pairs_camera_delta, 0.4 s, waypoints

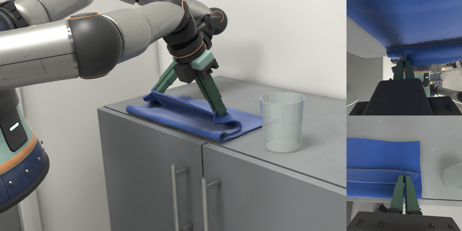R 91 -16 1101, 42 74 53, 60 21 -77, 4. L -34 -60 1280, -59 76 -28, 61 19 -77, 4. Camera 1165, -7 -95 -29

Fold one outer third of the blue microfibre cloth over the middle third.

R: position x=-16 y=-32 z=-22 rotation rx=-0.5 ry=+0.2 rz=-0.5 grip=-4 | L: position x=-17 y=-32 z=-22 rotation rx=+2.8 ry=+1.3 rz=-2.6 grip=-4
